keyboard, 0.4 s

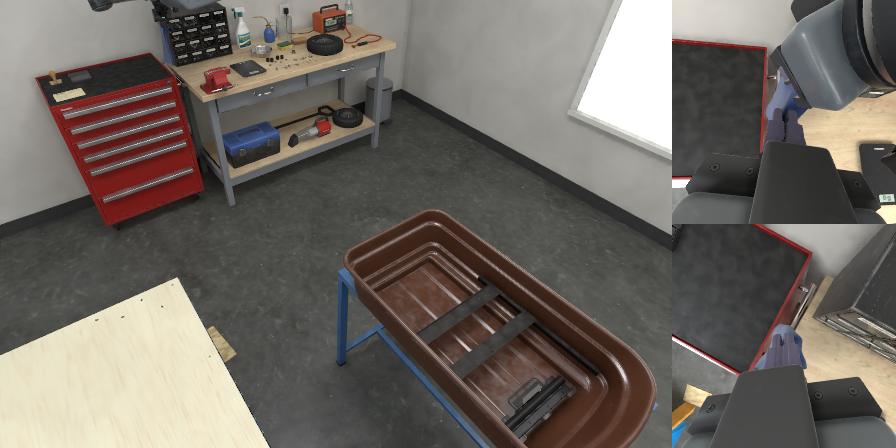R -1026 841 2666, -39 91 11, 28 0 96, 3. L -990 828 2593, -32 74 60, 88 0 47, 7. Base. Camera 2049, 0 68 74, 100 0 0

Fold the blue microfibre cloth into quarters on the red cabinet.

R> a7 f47 s2 x3 L> a6 f48 s3 l1 x1
